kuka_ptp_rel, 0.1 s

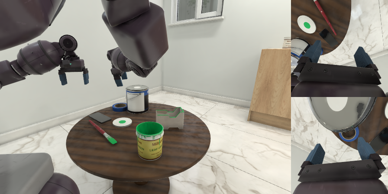R joints 96 34 -28 65 26 -93 -45, 915 -176 621, 21 -19 -96, -94 22 -25, 94. L joints 88 33 -39 111 49 -115 71, 657 19 673, 1 -1 -100, 0 100 -1, 94. Torso joints 5. Camera -69 -290 816, 95 -4 -30, -4 -100 -2

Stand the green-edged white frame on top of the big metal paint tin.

R: PTP_REL {A1 -0.03, A2 0.04, A3 0.01, A4 0.17, A5 0.00, A6 -0.08, A7 0.05}
L: PTP_REL {A1 0.00, A2 0.00, A3 0.01, A4 0.10, A5 0.00, A6 -0.06, A7 0.06}
